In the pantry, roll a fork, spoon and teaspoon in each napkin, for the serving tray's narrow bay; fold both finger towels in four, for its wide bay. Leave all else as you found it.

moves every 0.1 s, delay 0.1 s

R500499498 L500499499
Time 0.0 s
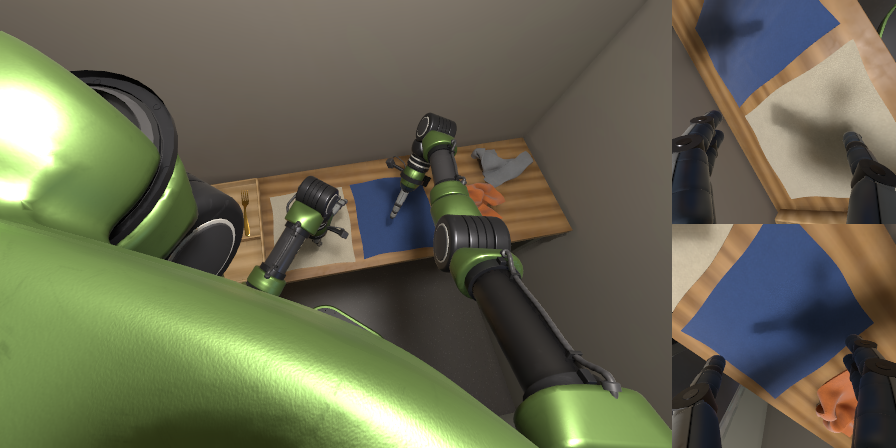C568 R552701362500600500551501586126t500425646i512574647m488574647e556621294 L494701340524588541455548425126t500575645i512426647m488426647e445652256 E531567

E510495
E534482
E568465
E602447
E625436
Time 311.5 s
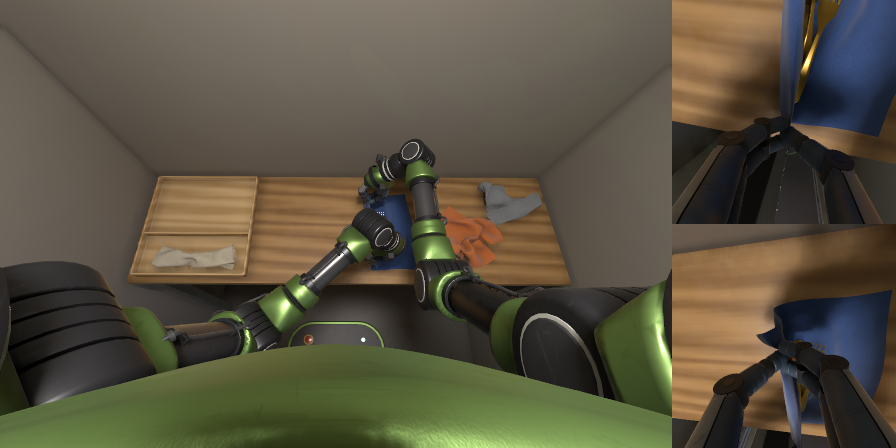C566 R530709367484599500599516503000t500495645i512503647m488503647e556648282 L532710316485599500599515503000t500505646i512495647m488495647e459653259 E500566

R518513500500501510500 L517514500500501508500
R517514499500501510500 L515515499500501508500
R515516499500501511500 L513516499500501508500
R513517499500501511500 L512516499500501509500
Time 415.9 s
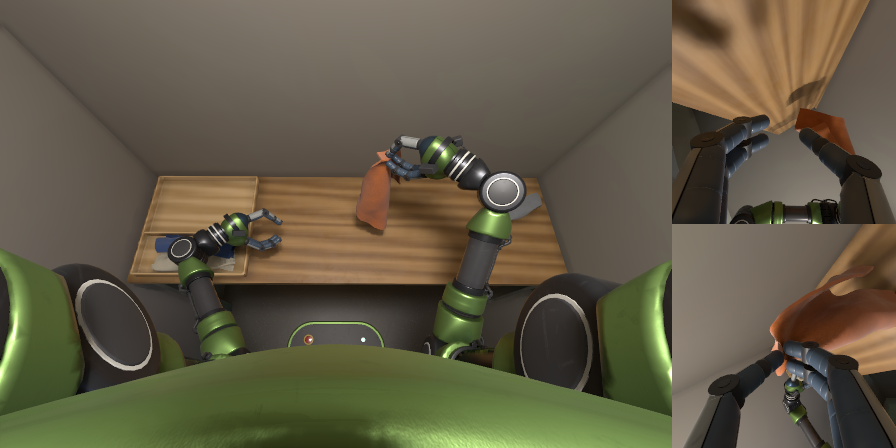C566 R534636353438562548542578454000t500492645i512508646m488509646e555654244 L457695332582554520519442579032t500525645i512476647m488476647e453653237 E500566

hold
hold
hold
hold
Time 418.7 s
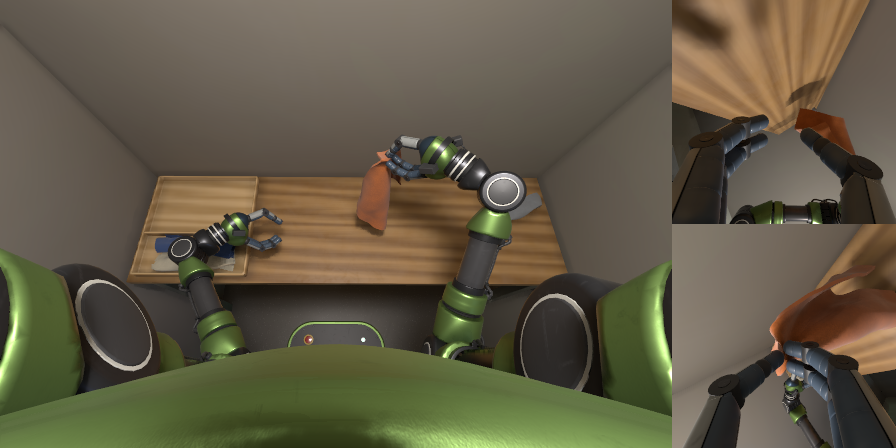C566 R534636352437562548542578454000t500492645i512508646m488509646e555654244 L458695333582554519520442579039t500529645i512473647m488473647e453654237 E500566

R496499495500489500500 L514496506493508498500
R495499494500486500500 L516495508492509497500
R495500493500485500500 L517495509492510497500
R496499493500485500500 L517494510492510497500
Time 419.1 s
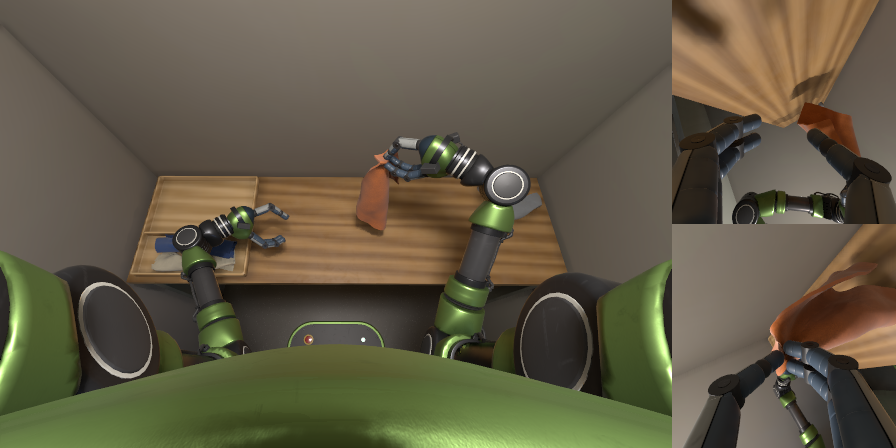C566 R532636351432562540547578459000t500492645i512508646m488509646e556654248 L462694335584553508525448581050t500534645i512467647m488467647e450654240 E500566

R496500492500485500500 L517493510492510497500
R496499493500485500500 L517493509491510497500
R496499493500485500500 L517493509491509497500
R496499493500485500500 L517494509491509497500
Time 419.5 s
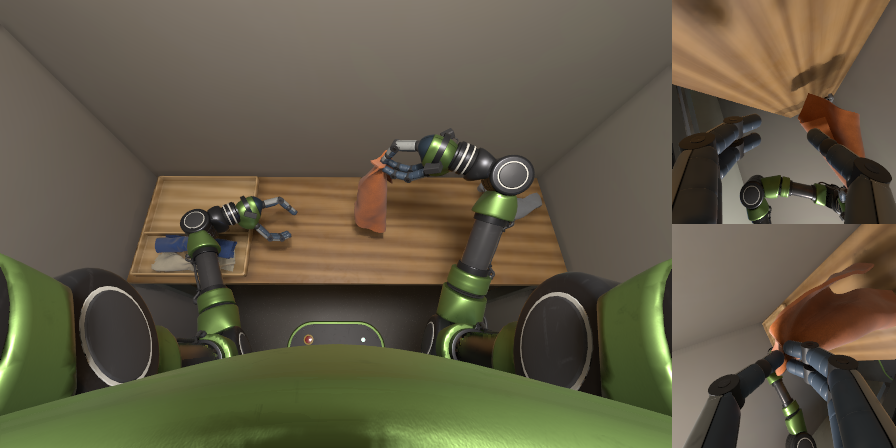C566 R531636349427562529553578467000t500492645i512508646m488509646e558654253 L468692337586550494533454583050t500534645i512467647m488467647e446654247 E500566

R496499493500485500500 L517494508492509497500
R495499493500485500500 L516493509492510497500
R495499493500485500500 L517494508492510497500
R495499493500485500500 L517494509491510497500
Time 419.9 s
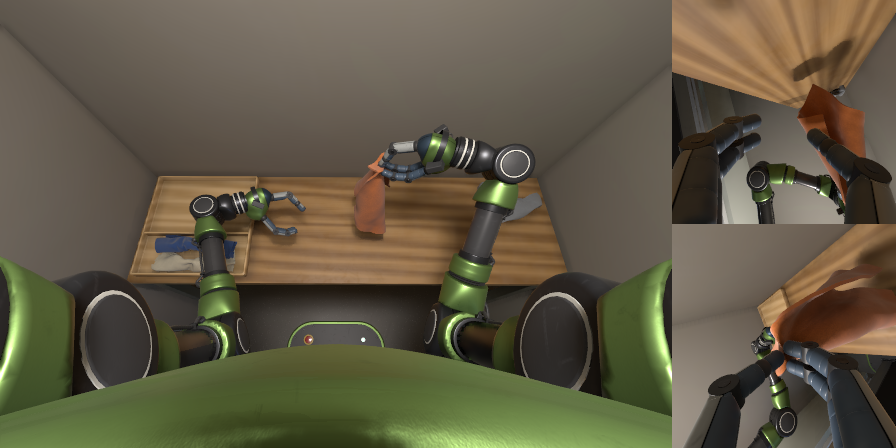C566 R530636347423562517558578476000t500492645i512508646m488509646e560654259 L473690340587546480540461583050t500534645i512467647m488467647e444654255 E500566

R495499493500485500500 L518495509491510497500
R495500493500485500500 L518495509491510497500
R495500493500485500500 L517495509491510497500
R495500494500485500500 L517494508492510498500
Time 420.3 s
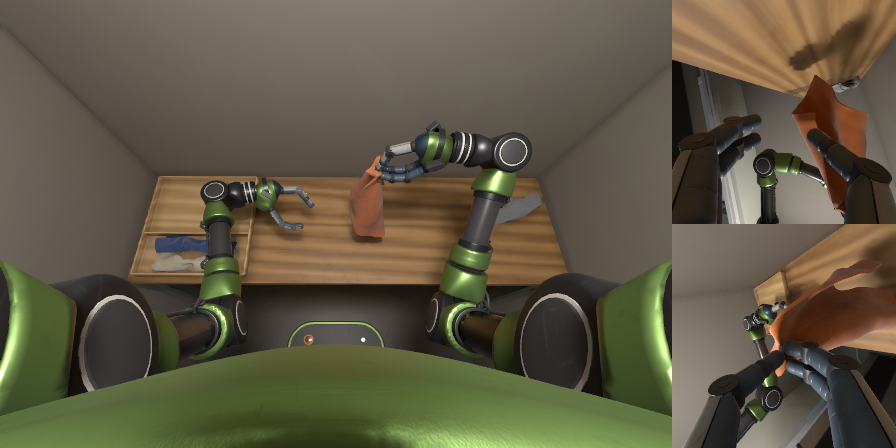C566 R528636345422562504561578485000t500492645i512508646m488509646e561653265 L478688343585540466548468582050t500534645i512467647m488467647e442653264 E500566

R495499494500485500500 L517494508492510498500
R495499493500485500500 L517494509492509498500
R494500493500485500500 L517494509491509497500
R494499493500485500500 L517494509491509497500
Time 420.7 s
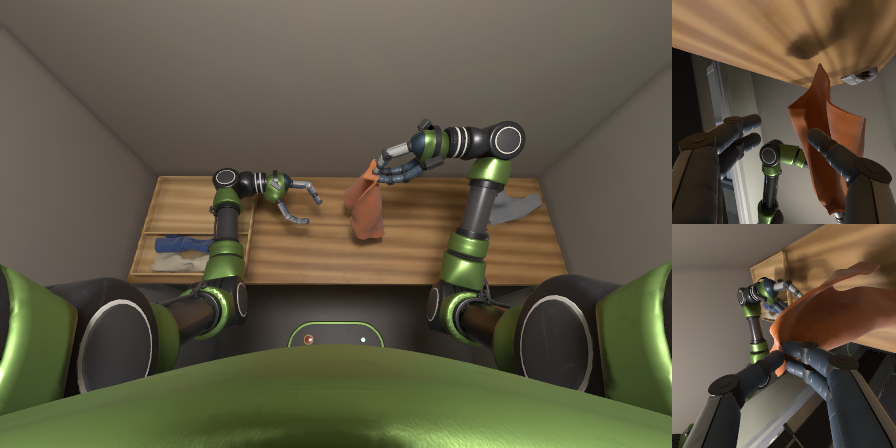C566 R526636342422562491562578495000t500492645i512508646m488509646e562651270 L484687345582535454556474579050t500534645i512467647m488467647e442651273 E500566

R494500493500486500500 L517495509492509497500
R495499494501488500500 L515495508493508497500
R496500495500490500500 L512496505495507498500
R498499496
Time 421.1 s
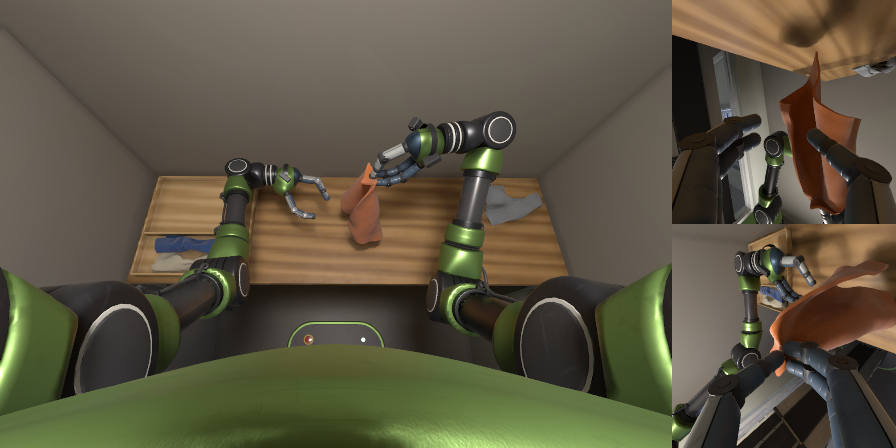C566 R525636340424562480562578505000t500492645i512508645m488509646e562650275 L489685348578527444562479575050t500534645i512467647m488467647e442647283 E500566

L504498500
R499499497 L501499499499501500500
hold
hold
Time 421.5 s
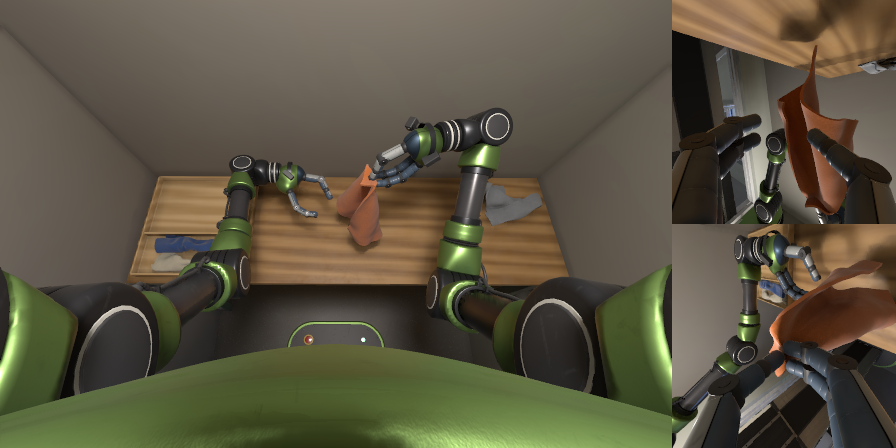C566 R522636339425562476562578507000t500492645i512507645m488509646e560650276 L488685347577526441564480574050t500534645i512467647m488467647e441646285 E500566

hold
hold
L500499499
hold
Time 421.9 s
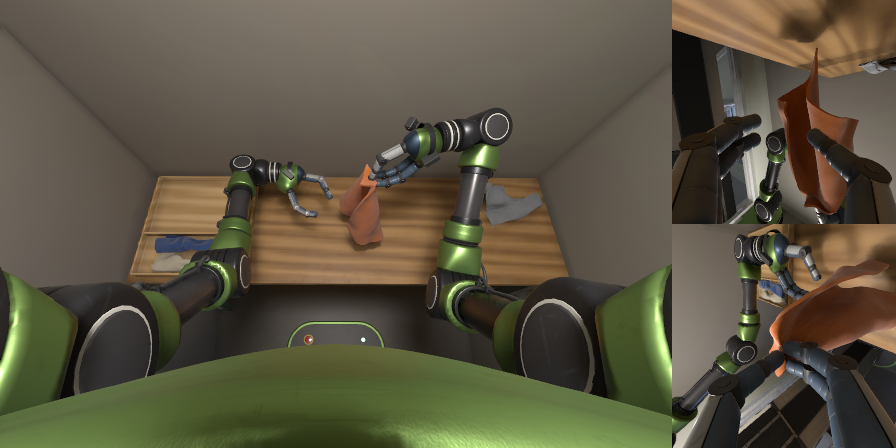C566 R524636340425562477562578507000t500492645i512507645m488509646e562650276 L490685348576525440564480574050t500534645i512467647m488467647e443645287 E500566

hold
hold
hold
hold
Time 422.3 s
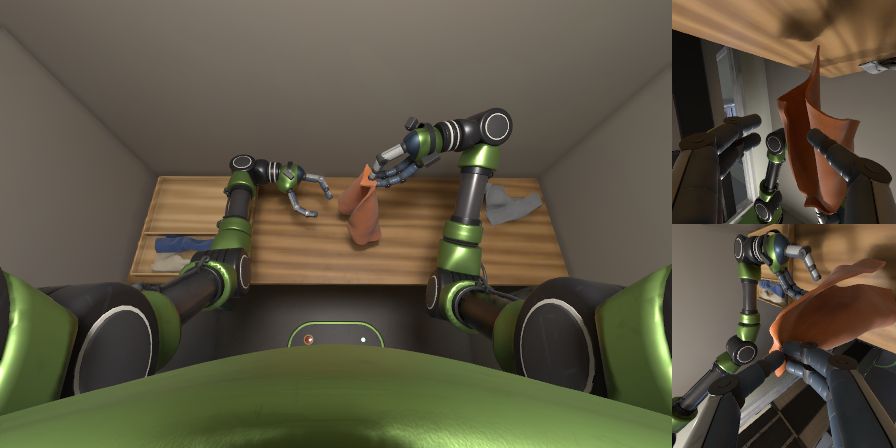C566 R524636340425562477562578507000t500492645i512507645m488509646e562650276 L490685348576525440564480574050t500534645i512467647m488467647e443646287 E500566

hold
hold
hold
hold
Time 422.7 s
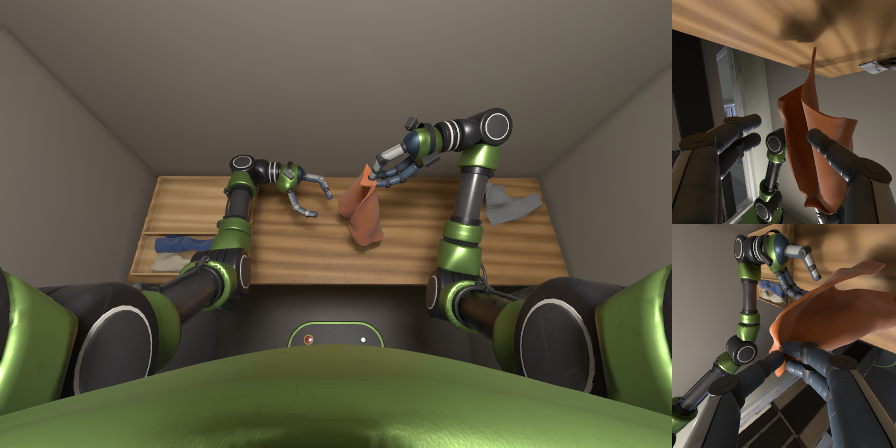C566 R524636340425562477562578507000t500492645i512507645m488509646e562650276 L490685348576525440564480574050t500534645i512467647m488467647e443646287 E500566

hold
hold
hold
hold
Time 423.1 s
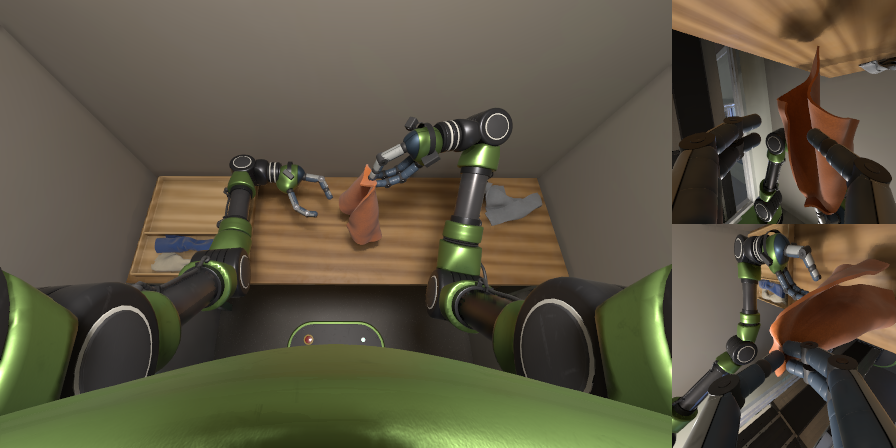C566 R524636340425562477562578507000t500492645i512507645m488509646e562650276 L490685348576525440564480574050t500534645i512467647m488467647e443646287 E500566

hold
hold
hold
hold
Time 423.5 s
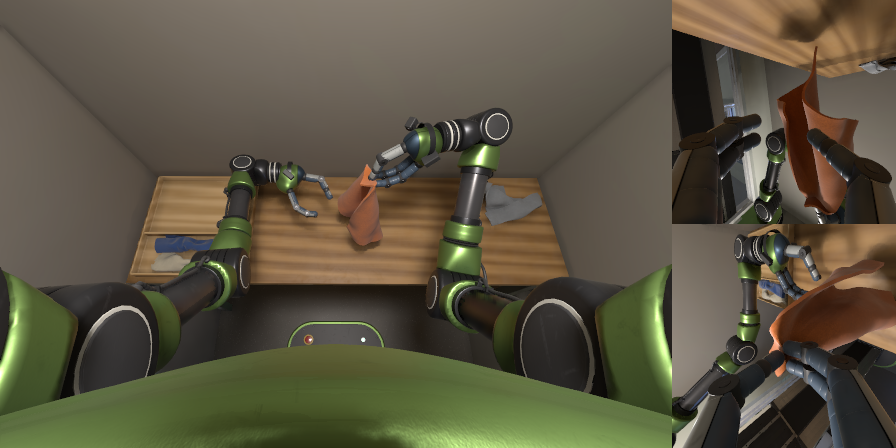C566 R524636340425562477562578507000t500492645i512507645m488509646e562650276 L490685348576525440564480574050t500534645i512467647m488467647e443646287 E500566

hold
hold
hold
hold
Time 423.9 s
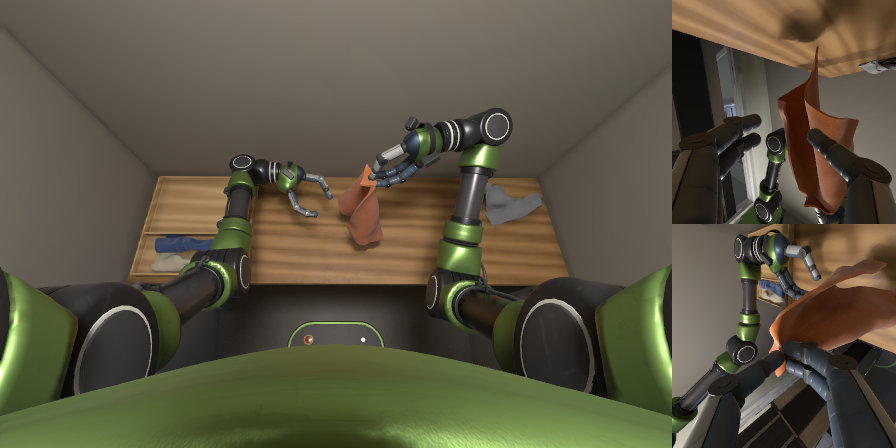C566 R524636340425562477562578507000t500492645i512507645m488509646e562650276 L490685348576525440564480574050t500534645i512467647m488467647e443646287 E500566

hold
hold
hold
hold
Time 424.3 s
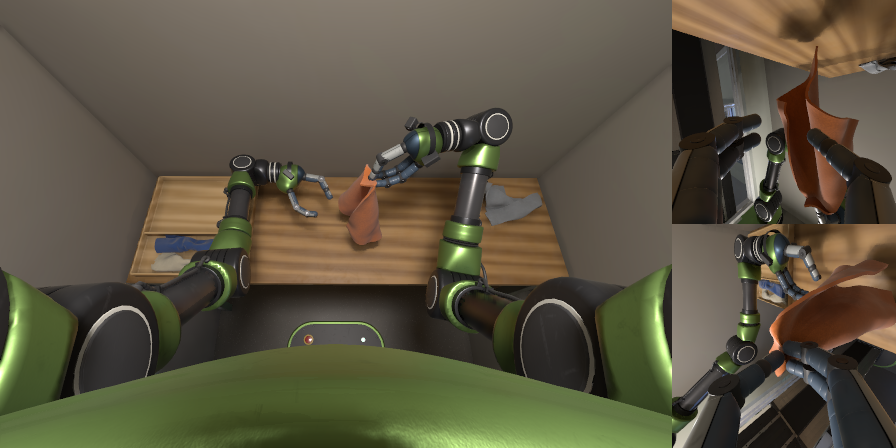C566 R524636340425562477562578507000t500492645i512507645m488509646e562650276 L490685348576525440564480574050t500534645i512467647m488467647e443646287 E500566

hold
hold
hold
L504501496
L509502492
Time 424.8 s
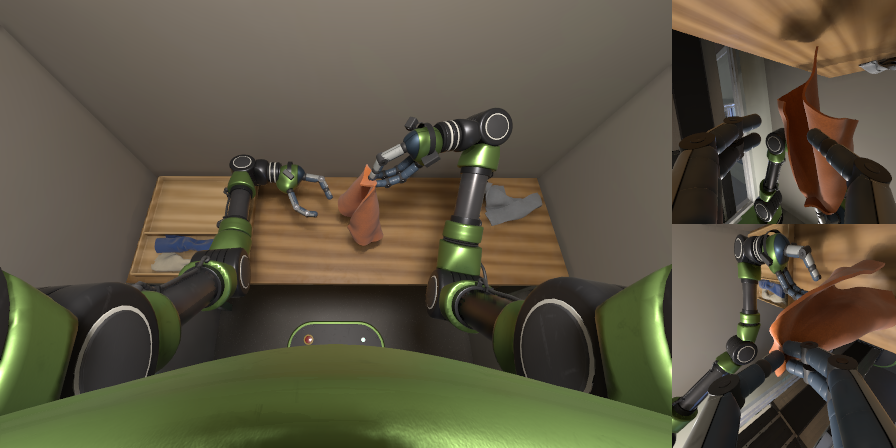C566 R524636340425562477562578507000t500492645i512507645m488509646e562650276 L490685348576525440564480574050t500534645i512467647m488467647e443646287 E500566

L516504486
L521505481
L526505478
L527505477
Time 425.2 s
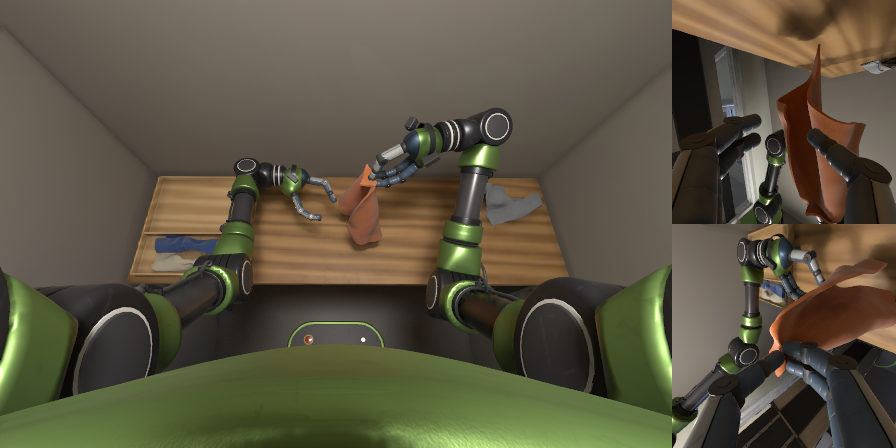C566 R524636340425562477562578507000t500492645i512507645m488509646e562650276 L494686345576525440564480574050t500534645i512467647m488467647e444647284 E500566

R500499499501500500500 L528506477
L527507477
L527507476
L526506476
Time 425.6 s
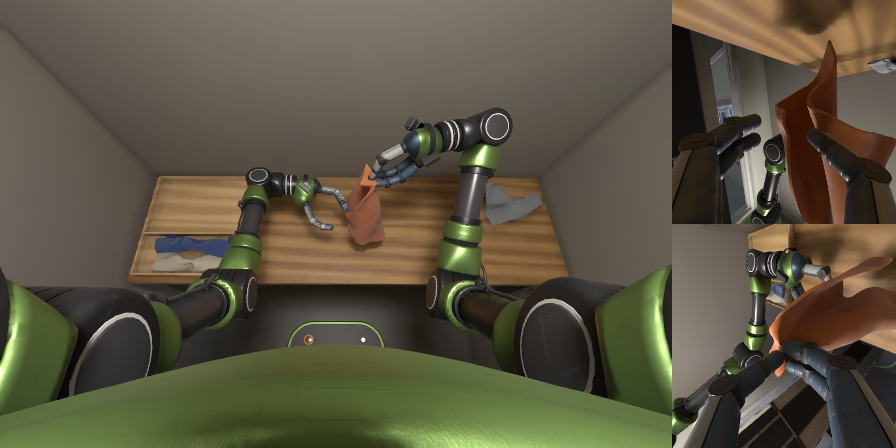C566 R524636340425562477562578507000t500492645i512507645m488509646e562650276 L502688339576526440565480574050t500534645i512467647m488467647e447650277 E500566

L523505479
L518504483
L511503489
hold
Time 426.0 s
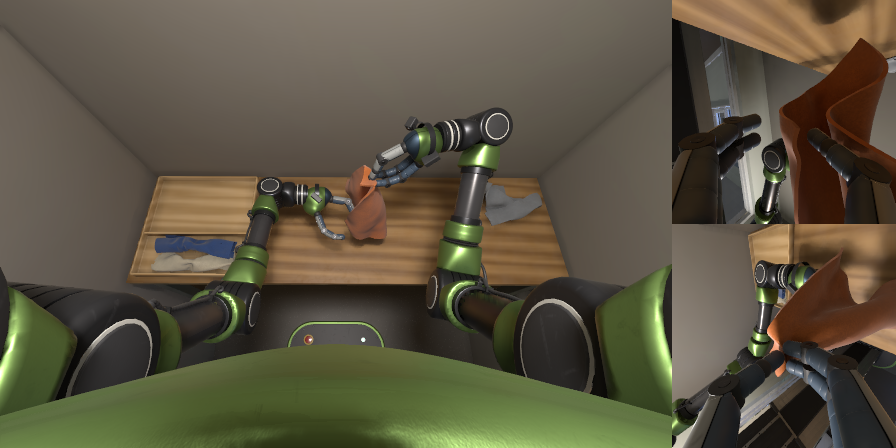C566 R524636340425562477562578507000t500492645i512507645m488509646e562650276 L510690332576525440565480574050t500534645i512467647m488467647e448651271 E500566

hold
hold
hold
hold
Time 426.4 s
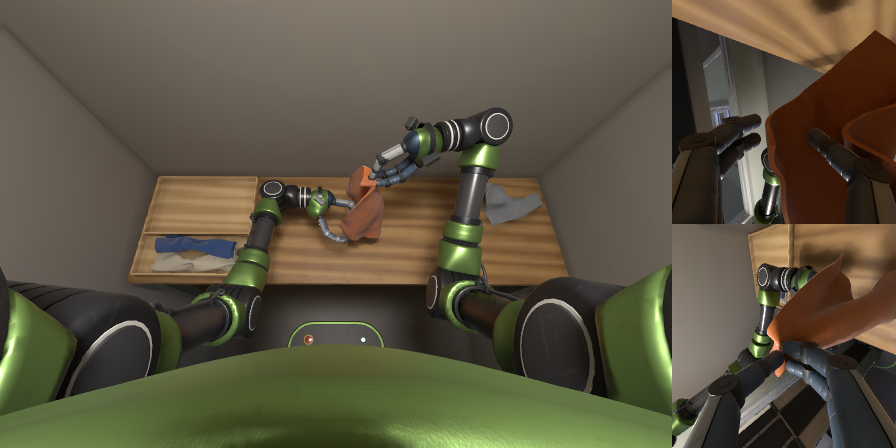C566 R524636340425562477562578507000t500492645i512507645m488509646e562650276 L511690331576525440564480574050t500534645i512467647m488467647e448652270 E500566

Lt500499500i500502500m500502500
Lt500495500i500505500m500505500
hold
Lt500495500i500505500m500505500
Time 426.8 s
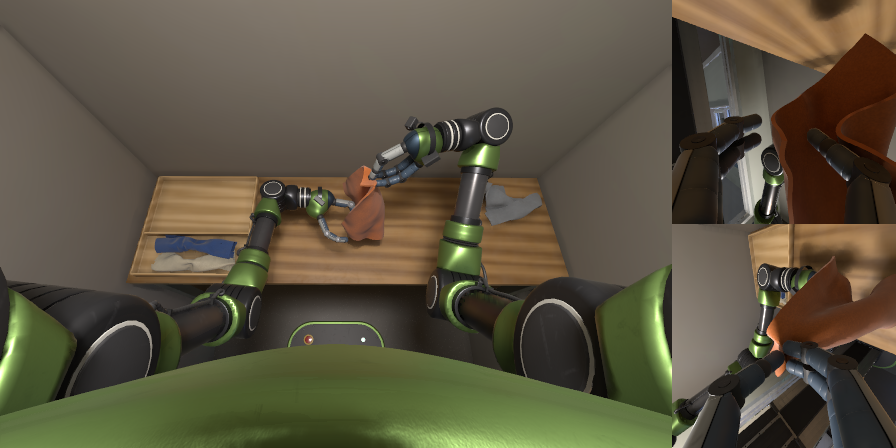C566 R524636340425562477562578507000t500492645i512507645m488509646e562650276 L511690331576525440564480574048t500533645i512469647m488469647e448652270 E500566

Lt500495500i500505500m500506500
Lt500496500i500505500m500506500
Lt500496500i500505500m500506500
Lt500496500i500505500m500506500
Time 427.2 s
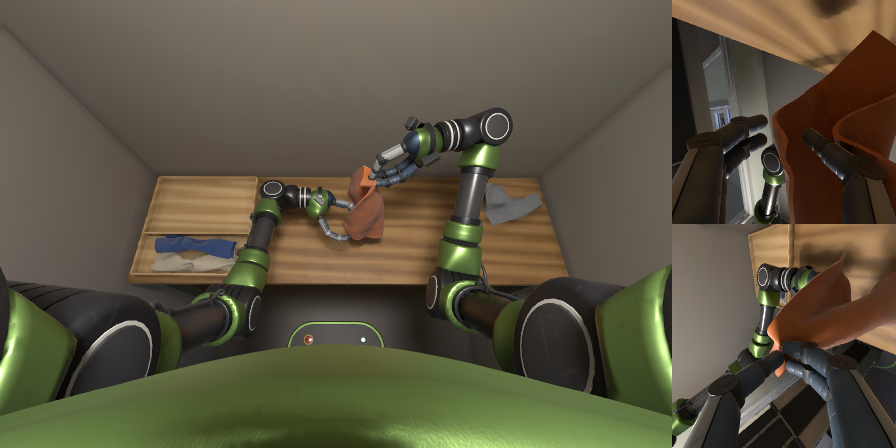C566 R524636340425562477562578507000t500492645i512507645m488509646e562650276 L511690331576525440564480574035t500527645i512475647m488475647e448652270 E500566

Lt500496500i500505500m500506500
Lt500496500i500505500m500506500
Lt500496501i500505500m500506500
Lt500496501i500505500m500506500
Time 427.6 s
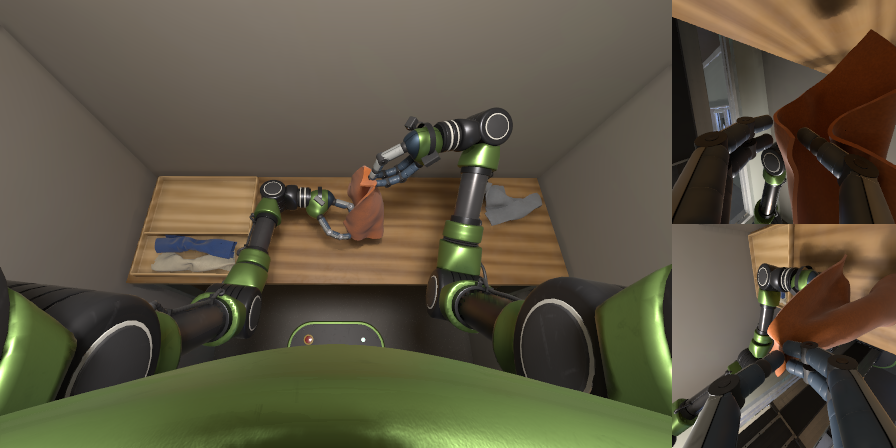C566 R524636340425562477562578507000t500492645i512507645m488509646e562650276 L511690331576525440564480574024t500522645i512480647m488482647e448652270 E500566

Lt500495500i500505500m500506500
Lt500494500i500505500m500506500
Lt500494500i500506500m500506500
Lt500494500i500506500m500506500
